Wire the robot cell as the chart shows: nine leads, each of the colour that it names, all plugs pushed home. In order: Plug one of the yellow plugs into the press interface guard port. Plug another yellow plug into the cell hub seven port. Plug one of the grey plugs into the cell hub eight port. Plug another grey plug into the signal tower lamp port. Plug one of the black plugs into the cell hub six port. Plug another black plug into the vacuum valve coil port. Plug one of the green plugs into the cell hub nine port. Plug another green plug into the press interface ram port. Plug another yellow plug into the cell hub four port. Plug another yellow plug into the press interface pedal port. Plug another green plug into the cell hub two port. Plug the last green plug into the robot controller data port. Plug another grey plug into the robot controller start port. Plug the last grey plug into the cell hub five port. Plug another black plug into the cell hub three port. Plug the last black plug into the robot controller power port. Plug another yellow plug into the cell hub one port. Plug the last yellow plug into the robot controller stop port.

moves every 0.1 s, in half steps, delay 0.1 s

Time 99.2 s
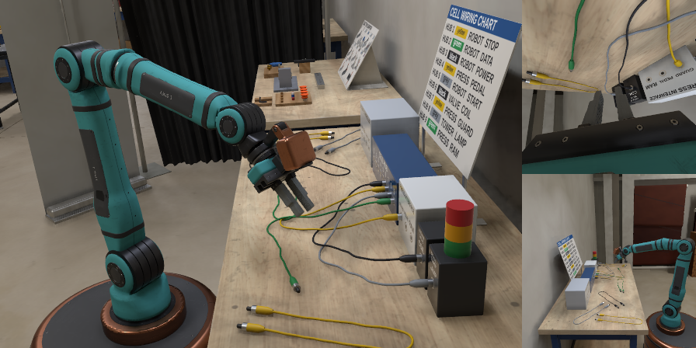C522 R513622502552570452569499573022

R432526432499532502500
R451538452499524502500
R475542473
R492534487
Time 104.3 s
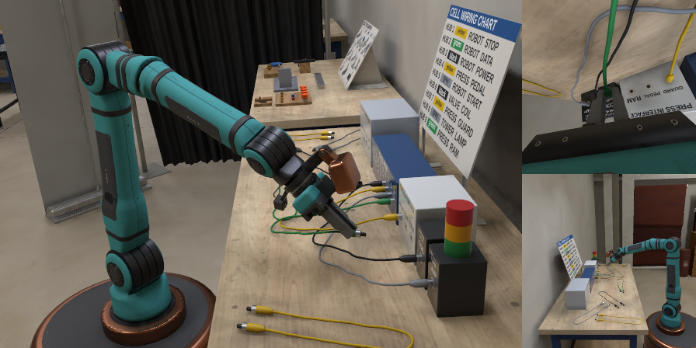C522 R536633495567571478532500595013

R564512522499456498500
R570522517502466500500
R572530509502476500500
R562528503
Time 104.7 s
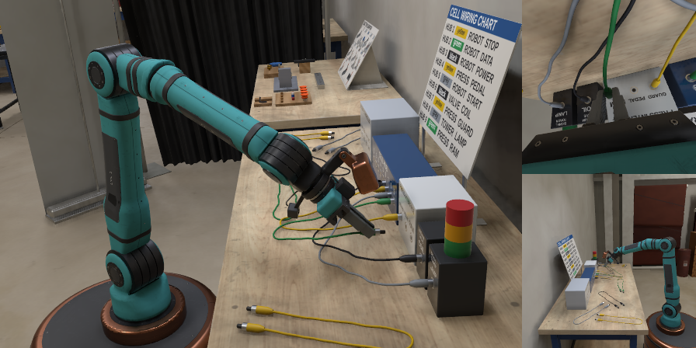C522 R547635498570571495507500600013

R548518502
R528506503
R512500504
hold
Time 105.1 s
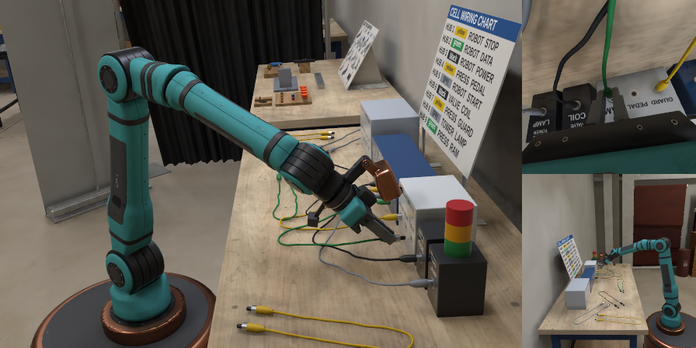C522 R556639498570571499502500600013

hold
hold
hold
R502496502
R506494502
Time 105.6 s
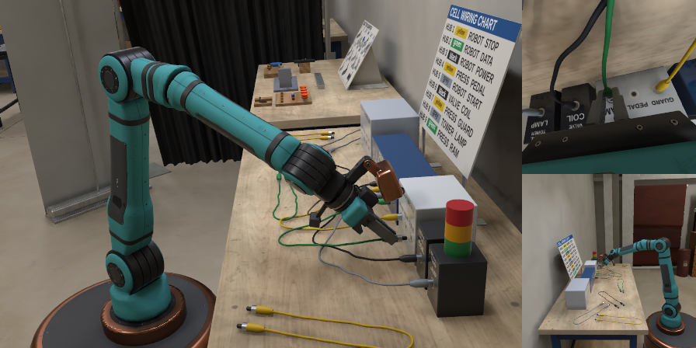C522 R557640498571571499502499600013

R510494502
R512494502
R510496502
R510496502
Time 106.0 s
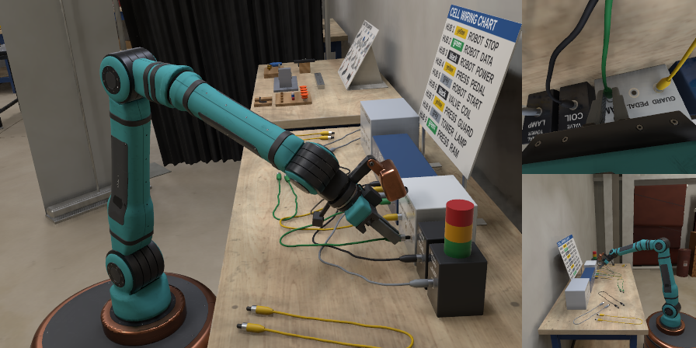C522 R559639498570571499502499600013

R508496502
R510496502
R512496500500498498500
R514498500
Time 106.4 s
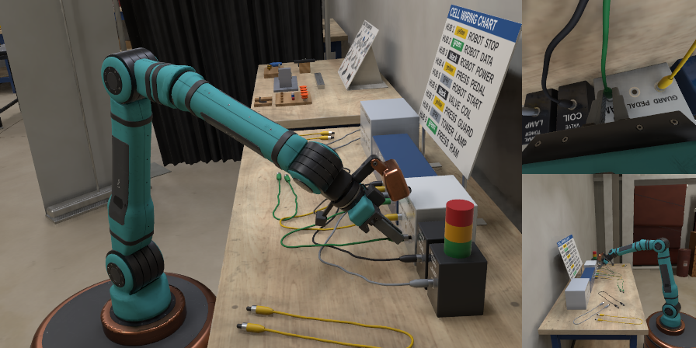C522 R560639498570571499502499600013

R516498500500500496500
R516500500
R514500500
R510500500498500496500
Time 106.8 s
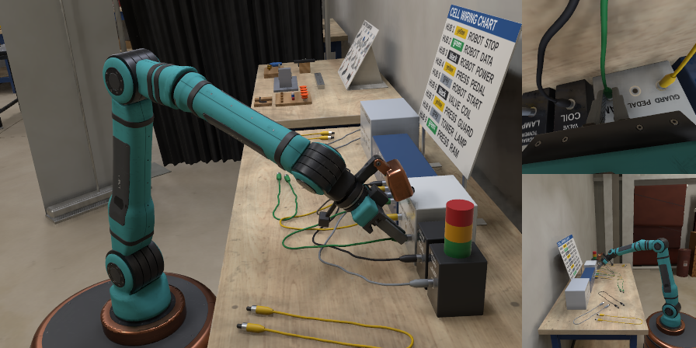C522 R562639498571571500501499600013

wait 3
R506498500500502498500
R502498500
R498498500500500500500
R494496500
hold
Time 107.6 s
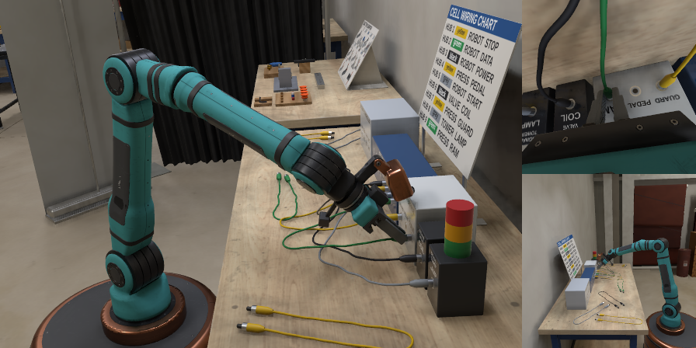C522 R562639498571571499501500600013

hold
hold
R496496502500502500515
R496496502500502500513
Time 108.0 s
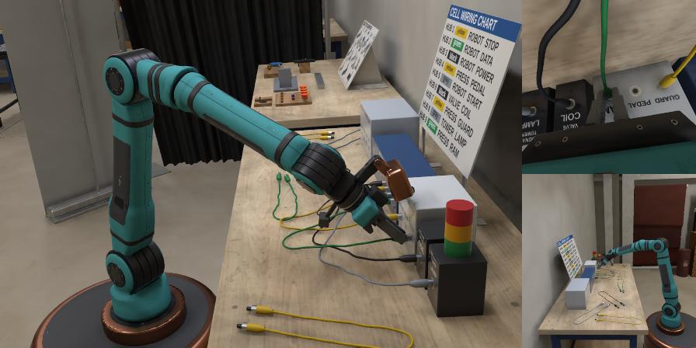C522 R562639498571571500501499600013

hold
hold
R490488502
R478470502
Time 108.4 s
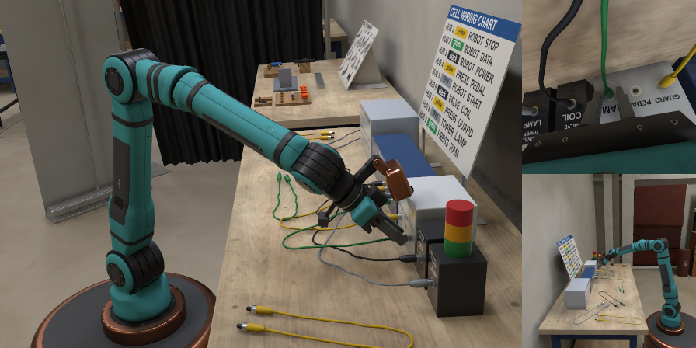C522 R561639498571571499502499600026

R462452497498508500500
R448444487498520500500
R443450478500534502500
R448462471500542502500
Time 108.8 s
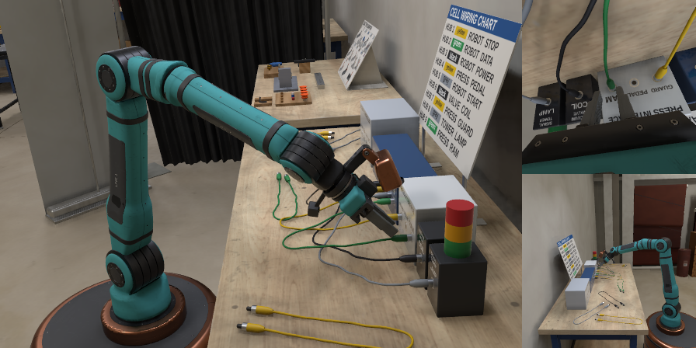C522 R555632496570571494508500600026

R456472467500548502500
R459478467498548502500
R460480465499550502500
R459482465501550502500
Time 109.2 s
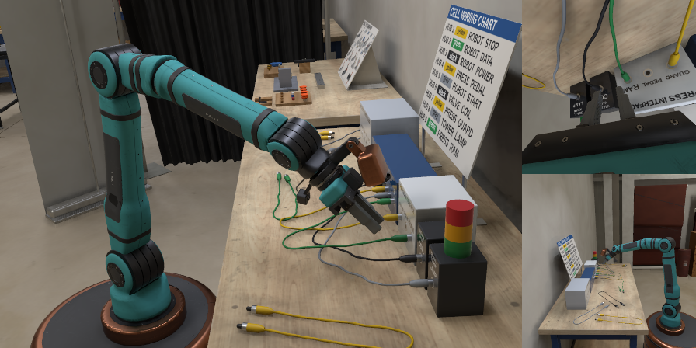C522 R547628491565572477534499594026

R460482465501550502500
R458482465501550502500
R458484464499548503500
R458486464498550501500
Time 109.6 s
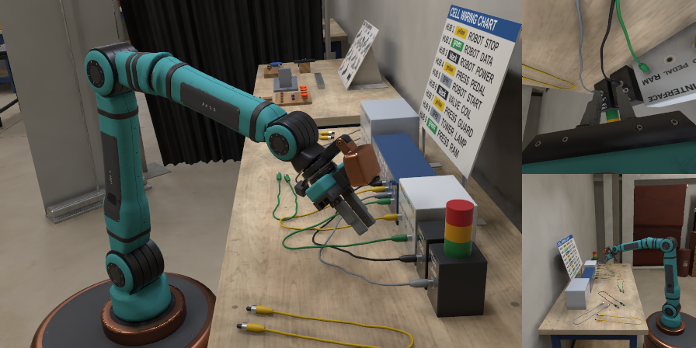C522 R541626485555573460559499580026

R458488464498550501500
R459486464500550503500
R461484463500550503500
R459484464502550501500
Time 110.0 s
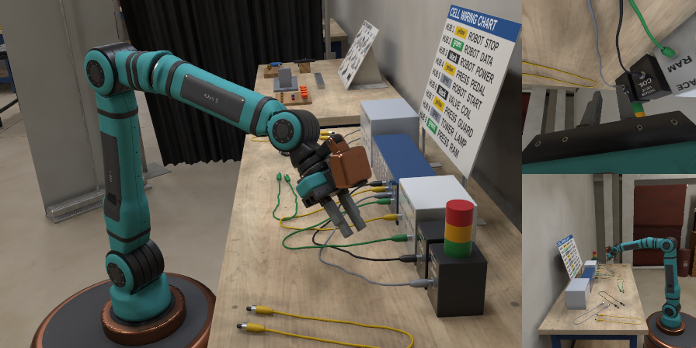C522 R534624478541574446580499561026

R460488467502550501500
R462494470502550501500
R465498471501550503500
R468502473499550502500
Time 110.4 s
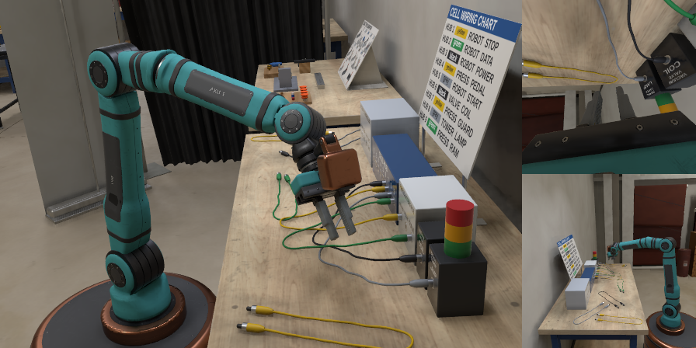C522 R528622472525574438593499536026

R468504475499550502500
R469506475500550500500
R470504474502550500500
R469504474502548500500
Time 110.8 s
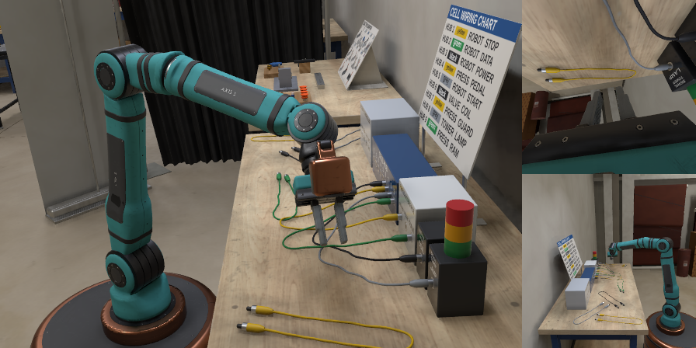C522 R523623468506575434600499508026

R469506475502548502500
R469504475500548502500
R467504475500550502500
R468504477500550500500
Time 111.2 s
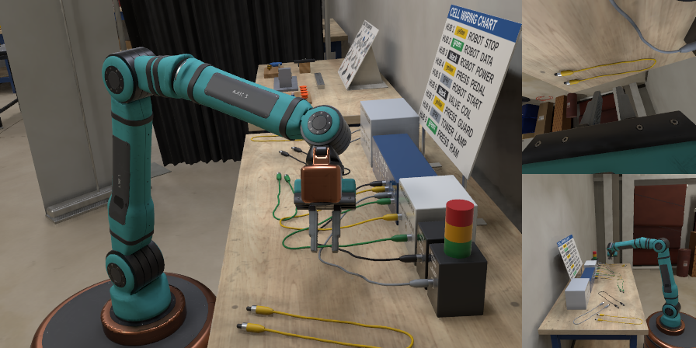C522 R518625463487575436598499480026

R466504478502550500500
R467504477502550499500
R467504477502550499500
R468504476500548500500
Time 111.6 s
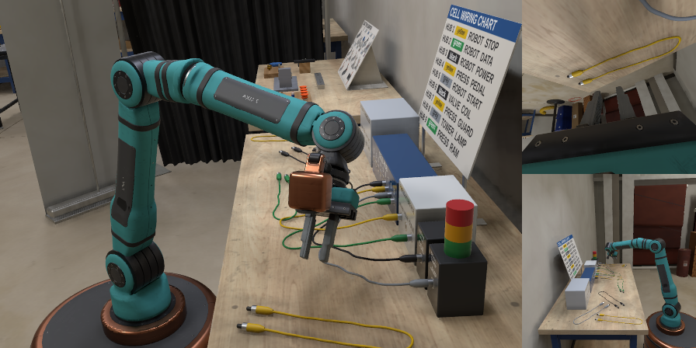C522 R512626459470576443588499452026

R467504475500548500500
R469504476501548502500
R471504477503550500500
R474506478501550499500
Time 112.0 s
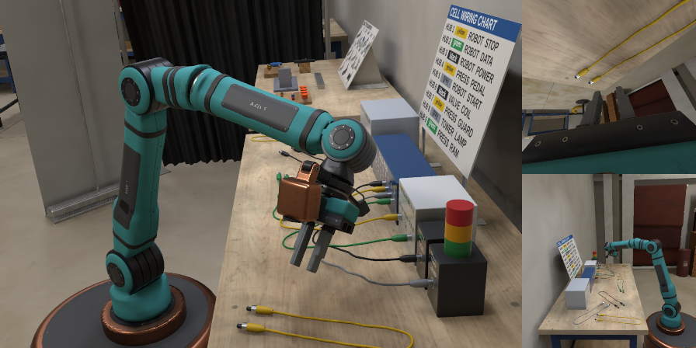C522 R507627455457577452574499432026

R471508478501550499500
R468508479500548500500
R467508482500548500500
R466508482500548500500
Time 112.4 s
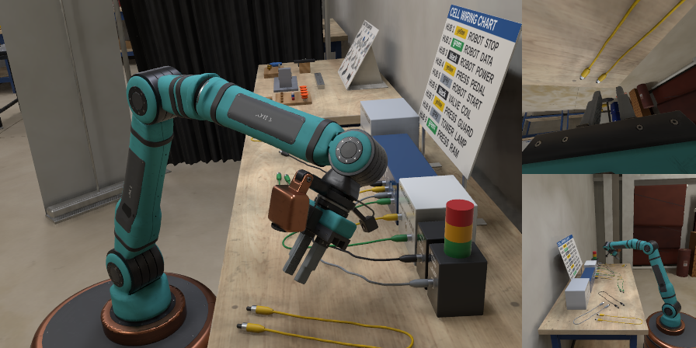C522 R502629451445577469548499412026

R465512485501548498500
R462520488500548500500
R458526492500550500500
R458530493500550500500
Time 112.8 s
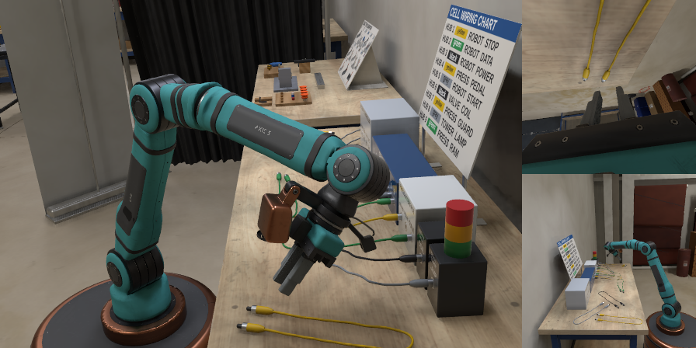C522 R497631448440578483525499403026

R460526495502546500500
R464524494502542500500
R470520497500536500500
R476516498500528500500
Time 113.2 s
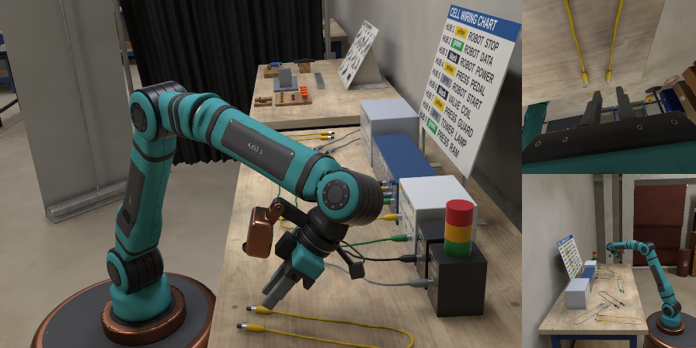C522 R490637446437578502495499400026

R482508501500518500500
R490504501500510500500
hold
hold
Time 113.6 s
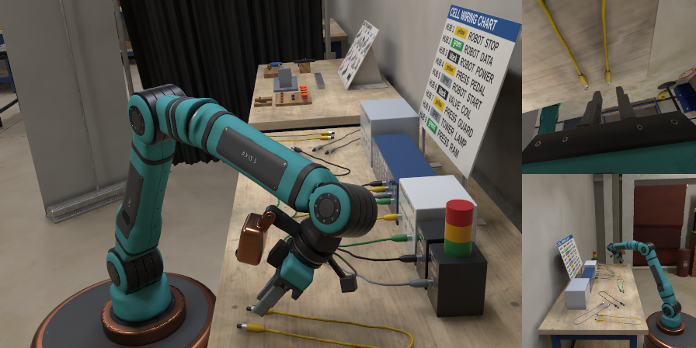C522 R488639446438578509485499401026

hold
R494504503500500502505
R488512502
R480524501503500506497
